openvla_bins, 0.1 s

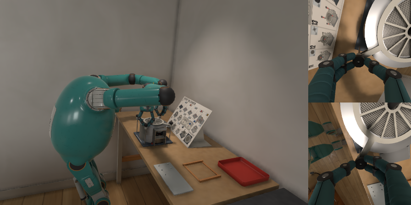R -54 139 1245, -8 96 26, 99 4 14, 17, tips 0 -17 144, 12 17 146, -12 17 146. L 48 87 1477, -6 96 26, -82 9 -56, 17, tips 0 17 145, 12 -17 146, -12 -17 147. Base. Camera 615, 8 -96 -25

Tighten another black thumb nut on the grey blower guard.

128 128 128 125 170 139 4 128 128 128 128 128 128 128 128 128 129 129 129 125 171 141 4 128 128 128 128 128 128 128 128 128 128 128 128
